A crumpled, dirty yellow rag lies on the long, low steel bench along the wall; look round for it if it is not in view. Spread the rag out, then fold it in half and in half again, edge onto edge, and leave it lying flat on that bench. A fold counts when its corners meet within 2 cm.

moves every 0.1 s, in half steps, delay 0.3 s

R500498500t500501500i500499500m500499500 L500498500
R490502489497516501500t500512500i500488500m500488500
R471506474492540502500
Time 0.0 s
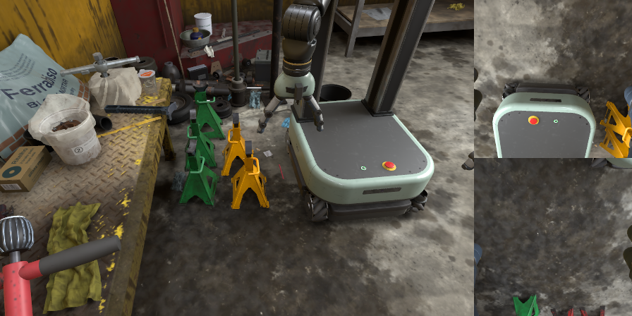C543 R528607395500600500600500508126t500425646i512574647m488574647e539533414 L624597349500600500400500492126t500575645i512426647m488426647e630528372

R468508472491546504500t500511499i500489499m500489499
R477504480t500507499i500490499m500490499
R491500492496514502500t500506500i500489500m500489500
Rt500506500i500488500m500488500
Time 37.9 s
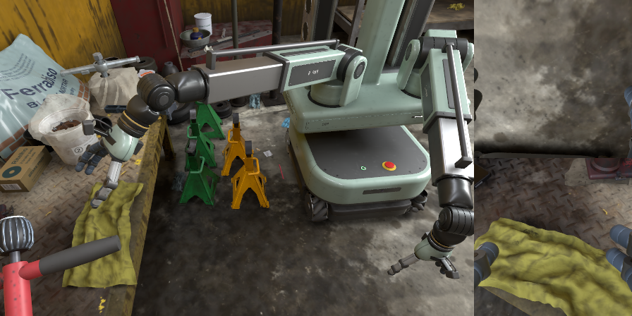C543 R415610354435564459446500584099t500441645i512558647m488557647e474576394 L624707349500600500400500492126t500575645i512426647m488426647e630638372

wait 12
R495530513497476505500t500506500i500495500m500496500
R488562528496452511500
R482586543494434518500i500495500m500496500
R480588546492430521500i500499500m500499500
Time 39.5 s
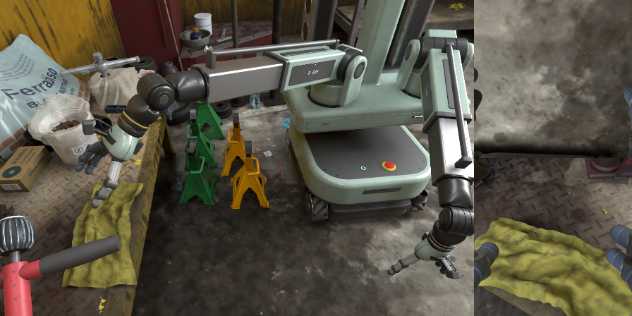C543 R415610354435564459446499584099t500441645i512558647m488557647e474576394 L624707349500600500400500492126t500575645i512426647m488426647e630638372

R481580544492436518500t500509501i500493501m500493501
R483564537493448517500t500500501i500497500m500498500
R490540522496466511500t500508500i500490500m500491500
Rt500496499i500502499m500502499
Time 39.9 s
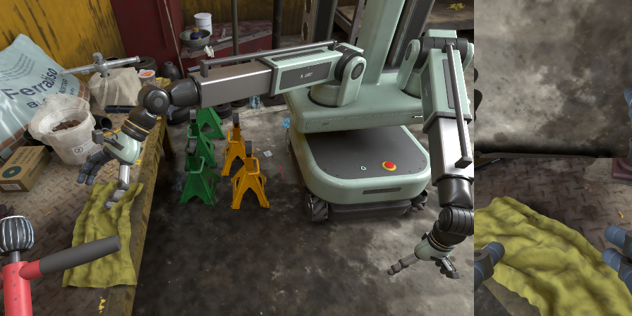C543 R413622358447559439423496563089t500447645i512553647m488554647e467589408 L624707349500600500400500492126t500575645i512426647m488426647e630638372

R498504503499492502500
Ri500505500
hold
Rt500499500
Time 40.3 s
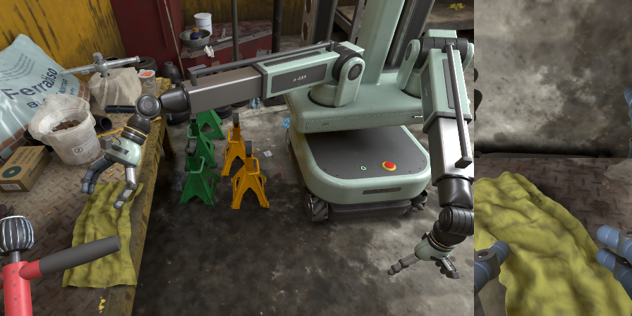C543 R411631363459553426411492544078t500452646i512547647m488548647e459599418 L624707349500600500400500492126t500575645i512426647m488426647e630638372

hold
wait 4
R501518498496500502500
R501536498494500503500
R501546498
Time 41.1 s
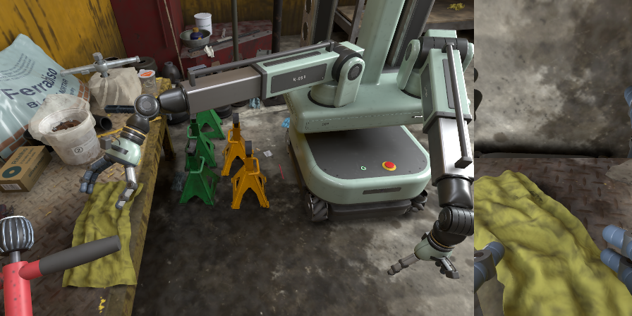C543 R411631363460553425410492543088t500447645i512552647m488552646e459599419 L624707349500600500400500492126t500575645i512426647m488426647e630638372

R501540498496500502500
R500524500
hold
R500502500
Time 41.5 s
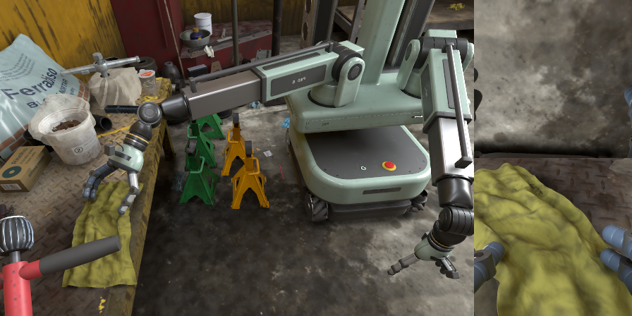C543 R411637362459551424410492543088t500447645i512552647m488552646e459604419 L624707349500600500400500492126t500575645i512426647m488426647e630638372

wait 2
R490500497500494500500
R478500494500486500500
R467500492500480500500
R466500491500478500500
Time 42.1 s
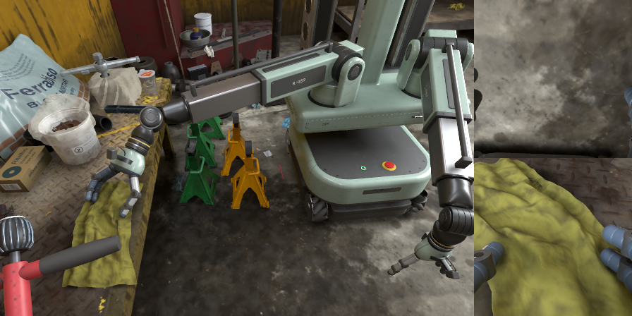C543 R411639362459550424410491543088t500447645i512552647m488552646e459607419 L624707349500600500400500492126t500575645i512426647m488426647e630638372

R464500490500478500500
R467498490500478500500m500500501
R476498493
hold
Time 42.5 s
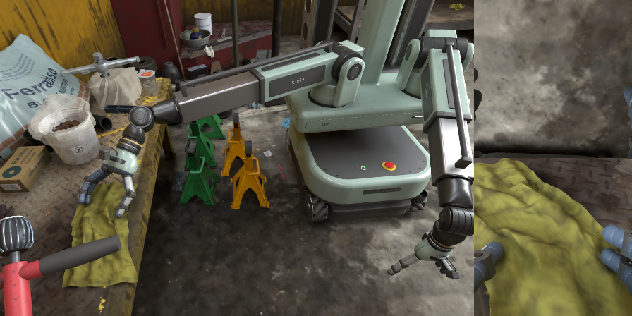C543 R407639361466550420407491535088t500446645i512552647m488552646e451608420 L624707349500600500400500492126t500575645i512426647m488426647e630638372

hold
hold
hold
hold
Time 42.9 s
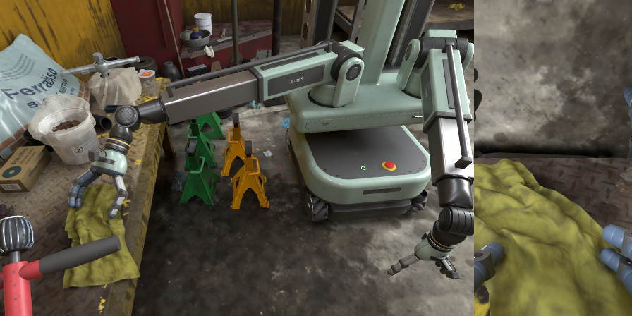C543 R403639360473550418404491526088t500447645i512552647m488552647e443607420 L624707349500600500400500492126t500575645i512426647m488426647e630638372

R498500499t500493500i500508500m500508499
R497500501499500497500t500484501i500518500m500519499
Rt500484500m500521498
R497500501t500487499m500519497
R497500501t500488498m500505500
R496500500t500491498m500498501
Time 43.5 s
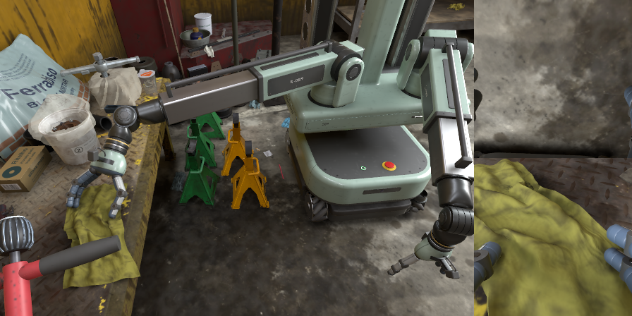C543 R403639360474550417404492526101t500441646i512559647m488559647e442608420 L624707349500600500400500492126t500575645i512426647m488426647e630638372

R497500501t500496499m500494502
R496498502500502500500t500500499m500496501
R496498502
Rt500502500
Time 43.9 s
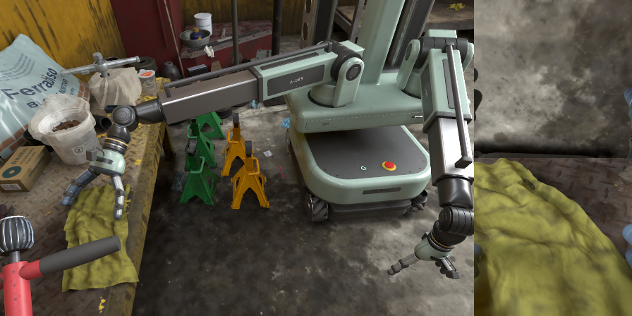C543 R402639360474550417404493526126t500424645i512569647m488574646e441608420 L624707349500600500400500492126t500575645i512426647m488426647e630638372

R497498501t500502501
R497498501500500500500t500503501
R497498501t500503501
R497496501t500504501
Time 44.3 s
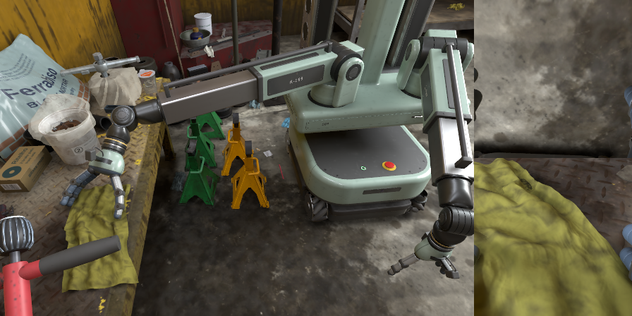C543 R401639360474550417404493526126t500424644i512570647m488570647e441608420 L624707349500600500400500492126t500575645i512426647m488426647e630638372

R497484501t500503501
R500466500t500503501
R500438500t500501501
R502420501
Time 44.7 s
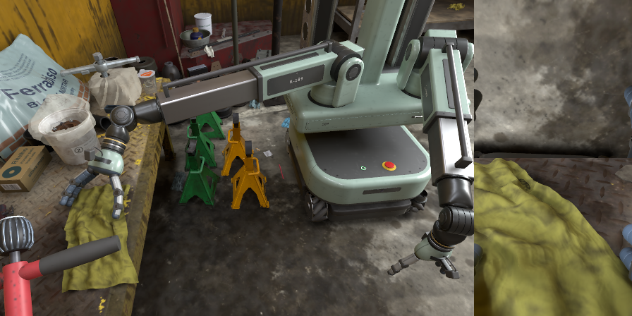C543 R401639361474550417404494526126t500427645i512570647m488570647e440608420 L624707349500600500400500492126t500575645i512426647m488426647e630638372

R500432500
hold
R501484498
hold
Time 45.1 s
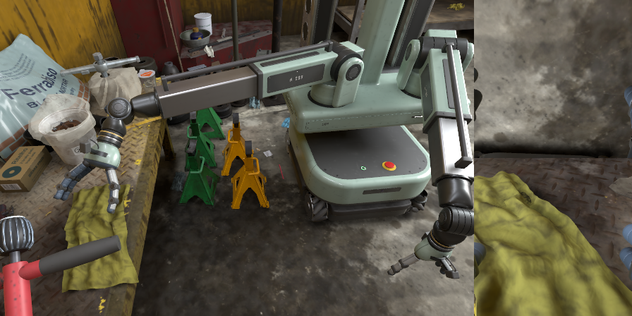C543 R400631361474550417404494527124t500429646i512570647m488570647e440601420 L624707349500600500400500492126t500575645i512426647m488426647e630638372

hold
hold
hold
R515500483503526499500t500505500i500494500m500494500
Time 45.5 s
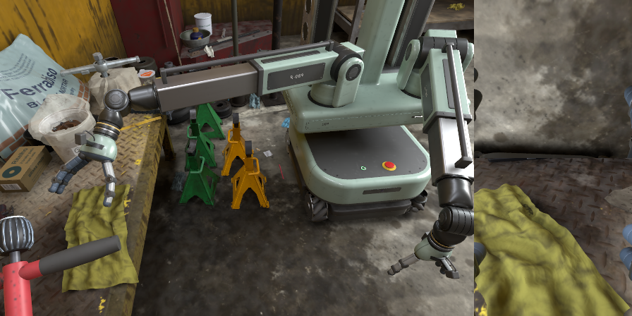C543 R401627361474550417404494526124t500429646i512570647m488570647e440597420 L624707349500600500400500492126t500575645i512426647m488426647e630638372

R528504468504552498500t500511500i500488500m500488500
R542504453506570497500t500511500i500489500m500489500
R541502450505576499500t500508500i500489500m500489500
R540498447504578500500t500505500i500491500m500490500
R541498445504578500500t500504500i500496500m500496500
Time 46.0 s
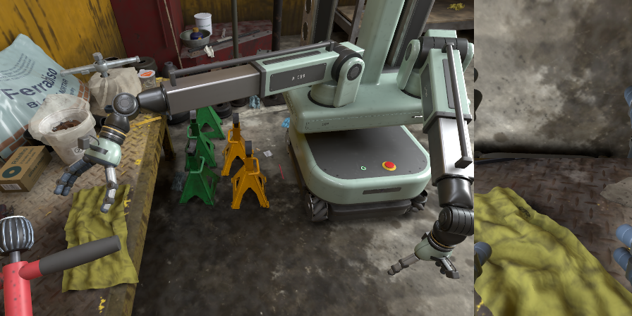C543 R403628357461552424410494542108t500437646i512561647m488562647e446597416 L624707349500600500400500492126t500575645i512426647m488426647e630638372

R542496444504576500500t500506499i500496500m500496500
R537496448503572502500t500499500
R532496454503568502500t500508501i500489500m500489500
R522494466503552502500t500503500i500499500m500498500
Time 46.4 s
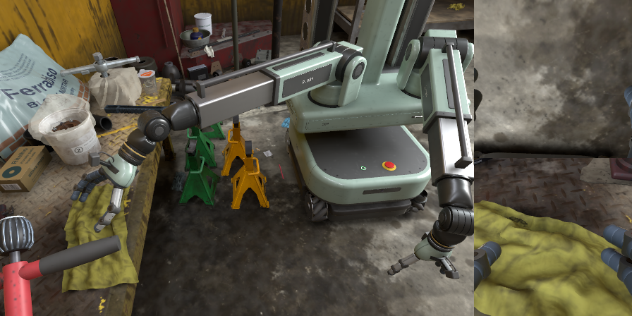C543 R409629350434556449436494577092t500444646i512552647m488553647e467597398 L624707349500600500400500492126t500575645i512426647m488426647e630638372

R512494479t500505500i500497500m500497500
R505494491501514503500t500500499i500504500m500504500
hold
hold
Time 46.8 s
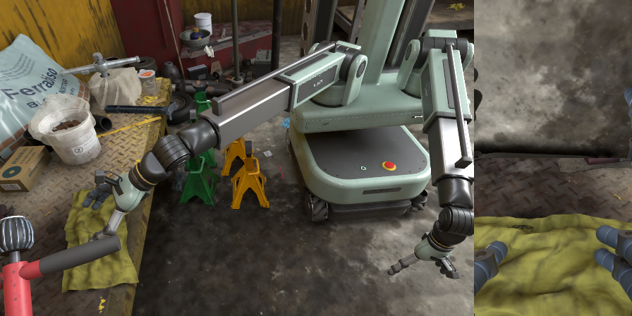C543 R413629343421556476466492594080t500449646i512547647m488547647e479596377 L624707349500600500400500492126t500575645i512426647m488426647e630638372

hold
R500524500
R500550500
R502558501
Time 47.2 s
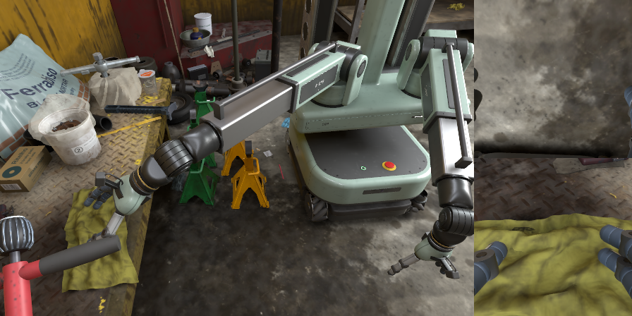C543 R414629342419555479469491595083t500449646i512550647m488550647e480596373 L624707349500600500400500492126t500575645i512426647m488426647e630638372

R501548503
R502526501
hold
R500502500
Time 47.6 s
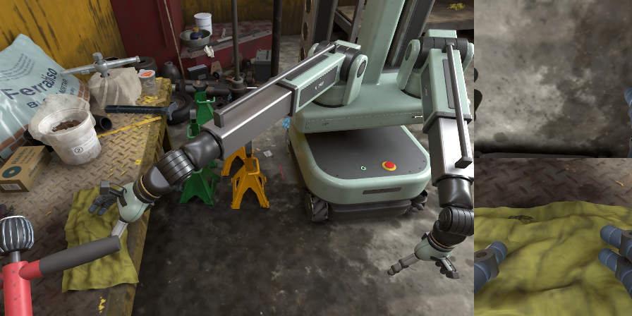C543 R414636342419555479470491595084t500449646i512550647m488550647e480602373 L624707349500600500400500492126t500575645i512426647m488426647e630638372

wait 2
R495500513500494500500
R489500526500490500500
R482500538500486500500
R481500540501484498500
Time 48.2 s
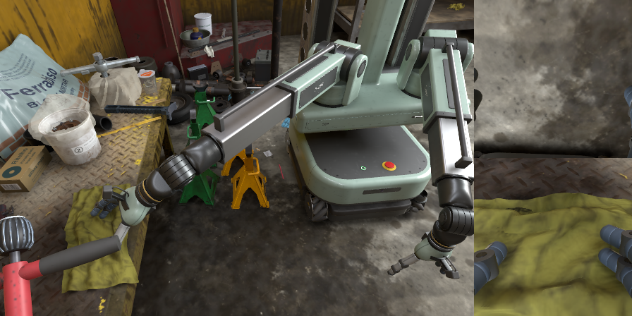C543 R414639343419555479469491595084t500449646i512550647m488550647e480605373 L624707349500600500400500492126t500575645i512426647m488426647e630638372

R480500542501484498500m500500499
R482498538500484500500
R487488530
R494476515500494500500
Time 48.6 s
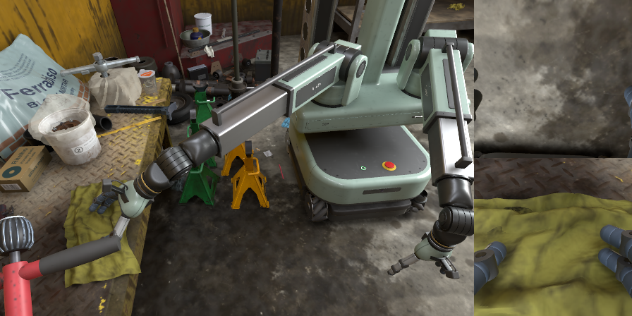C543 R411639347421555474463491593084t500449646i512550647m488550647e478605380 L624707349500600500400500492126t500575645i512426647m488426647e630638372

R499458506
R501450503m500500501
R502460501
R500474500
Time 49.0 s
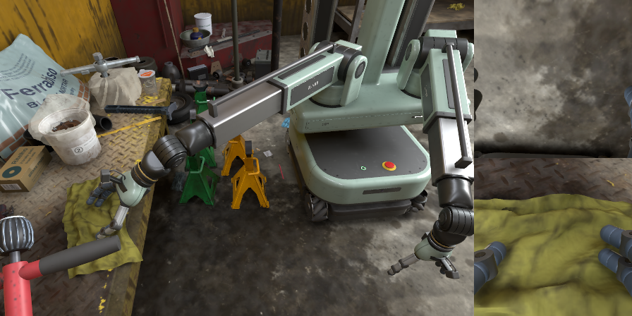C543 R409638352423555468457491590084t500449646i512550647m488550646e475603388 L624707349500600500400500492126t500575645i512426647m488426647e630638372

hold
hold
hold
R502498497498516508500t500494500i500506500m500506500
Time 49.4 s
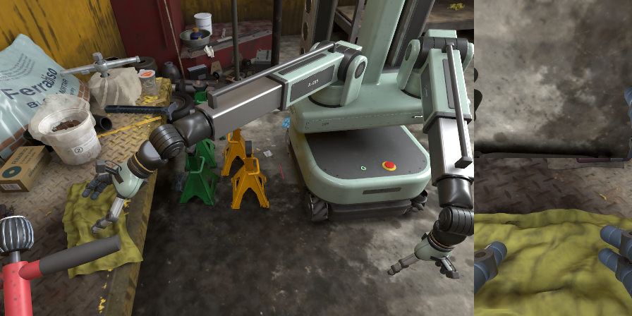C543 R409631352423556468456491590084t500449646i512550647m488550647e475598388 L624707349500600500400500492126t500575645i512426647m488426647e630638372

R504498493497536517500t500492500i500508500m500508500
R504500489495556525500
R503496488493566531500
R501492487494566534500
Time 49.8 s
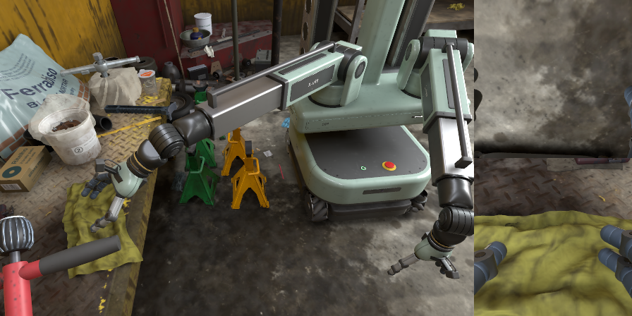C543 R409631352422555470458491590086t500448646i512551647m488551647e475598387 L624707349500600500400500492126t500575645i512426647m488426647e630638372

R503492488494558529500
R502492492497538521500
R502494497
R501496498500508504500
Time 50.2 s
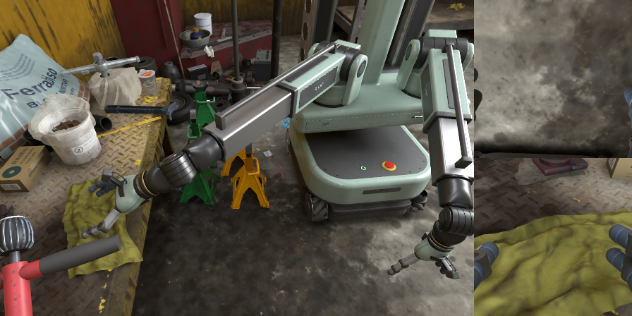C543 R409631351409542497492490599099t500441646i512557647m488557647e481605372 L624707349500600500400500492126t500575645i512426647m488426647e630638372

hold
hold
hold
R500520500
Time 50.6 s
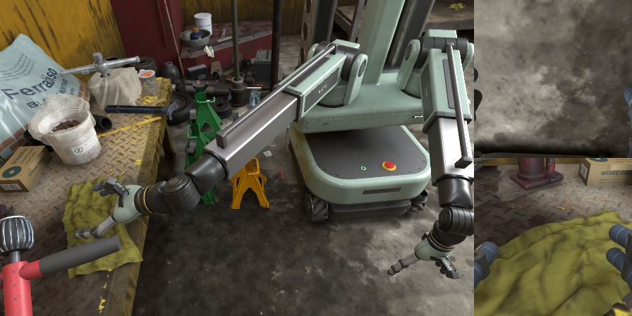C543 R409630351407534512509492599099t500441646i512557647m488558647e482608363 L624707349500600500400500492126t500575645i512426647m488426647e630638372

R500542500499500497500
R500552500
R502544501
R502526501
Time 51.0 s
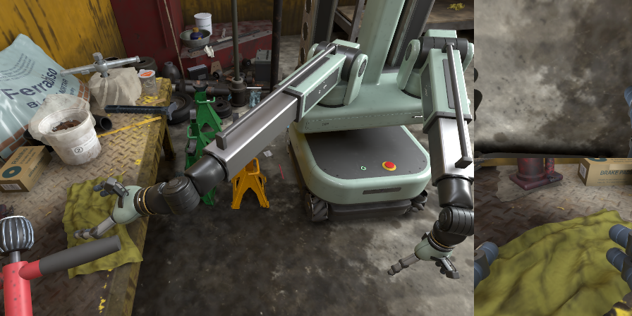C543 R409631350407534512510492599099t500441646i512557647m488558647e482609362 L624707349500600500400500492126t500575645i512426647m488426647e630638372

hold
R500502500
hold
hold
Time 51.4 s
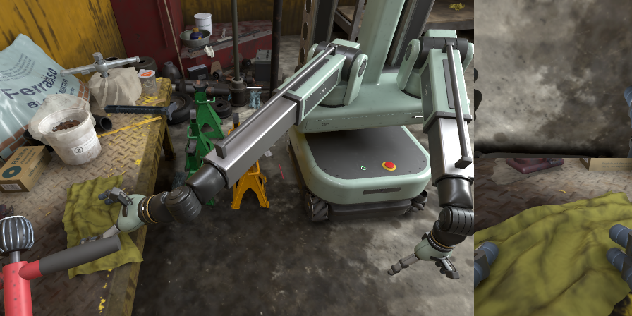C543 R409639351407535512510492599099t500441646i512557647m488558647e482615362 L624707349500600500400500492126t500575645i512426647m488426647e630638372

Rt500487500i500512500m500513500
Rt500483499i500515500m500518499
Rt500484498m500518498
Rm500507499
Rt500497499m500499500
R500500500500500500500t500500499m500495501
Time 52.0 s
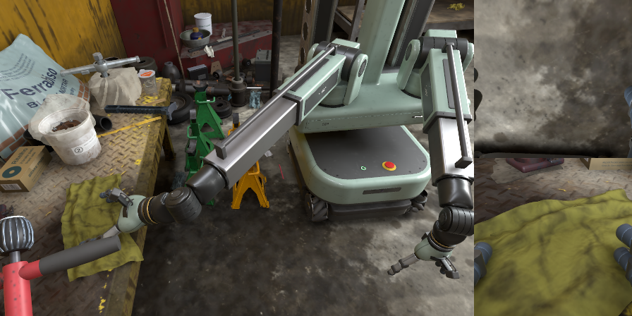C543 R409639351407535512510492599120t500431646i512567647m488569647e482615362 L624707349500600500400500492126t500575645i512426647m488426647e630638372

Rt500501501
Rt500502501
R502500501500500500500
Rt500502501
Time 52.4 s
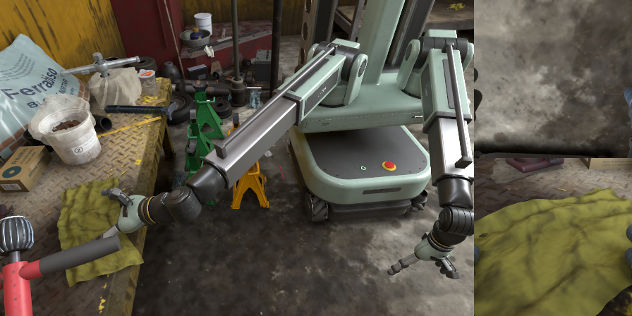C543 R409639351407535512510493599126t500424644i512573647m488574646e482615362 L624707349500600500400500492126t500575645i512426647m488426647e630638372

Rt500502501
R500498500t500502501
R500486500t500502501
R500468500
R500438500t500502500
R502414501t500501500
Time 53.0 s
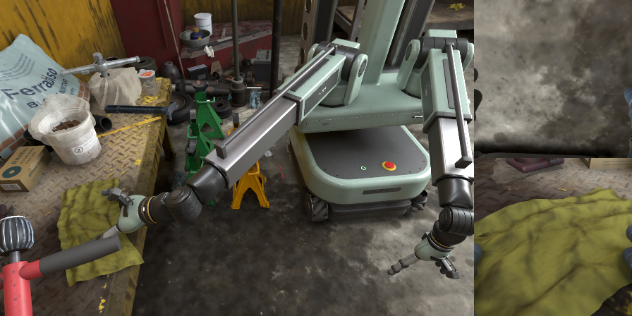C543 R409639350407535512510493599126t500426645i512573647m488572646e482616362 L624707349500600500400500492126t500575645i512426647m488426647e630638372

R502398501t500500499
R502400501
R500426500t500499500
hold
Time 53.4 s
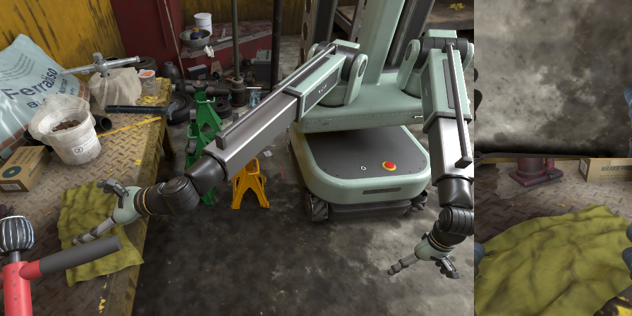C543 R409629351407535512510493599126t500428646i512573647m488572646e482609362 L624707349500600500400500492126t500575645i512426647m488426647e630638372

hold
hold
hold
R520480509501478487500t500505500i500495500m500494500
